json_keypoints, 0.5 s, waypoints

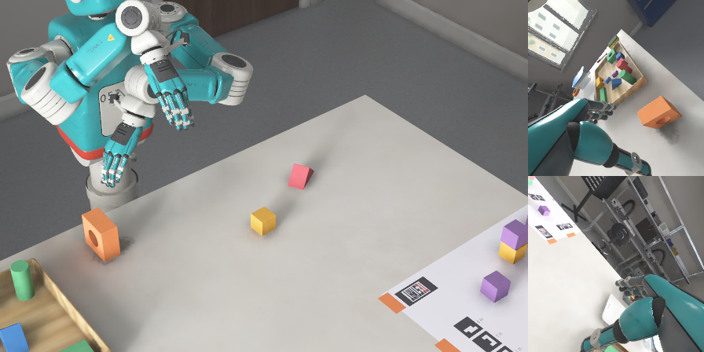R 419 -73 339, 11 1 -99, 99 -11 11, 63, tips 10 -8 81, 14 69 82, 3 70 83, -8 70 80, -19 69 68. L 293 -125 173, -1 0 -100, -31 95 1, 63, tips 10 8 81, 14 -69 82, 3 -70 83, -8 -70 80, -19 -69 68. Camera 1430 -701 1143, -61 49 -62, 62 79 1
{"right": {"points": [405.2, -74.3, 458.2, 377.5, -68.0, 334.4, 459.9, -77.3, 343.6], "thumb": [9.8, -7.6, 81.3], "index": [13.9, 69.4, 82.1], "middle": [2.6, 69.7, 82.7], "ring": [-8.3, 70.1, 80.3], "little": [-18.6, 68.6, 67.6]}, "left": {"points": [293.7, -125.1, 292.9, 280.2, -85.0, 173.1, 305.9, -164.3, 172.7], "thumb": [9.9, 7.7, 81.3], "index": [13.9, -69.5, 82.1], "middle": [2.6, -69.8, 82.7], "ring": [-8.3, -70.2, 80.2], "little": [-18.6, -68.7, 67.6]}}

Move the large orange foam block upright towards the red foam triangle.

{"right": {"points": [402.1, -85.7, 467.4, 377.8, -77.8, 343.0, 459.6, -89.1, 354.2]}, "left": {"points": [286.3, -178.9, 225.5, 285.6, -137.6, 105.3, 286.3, -221.0, 105.6], "thumb": [9.9, 7.6, 81.3]}}
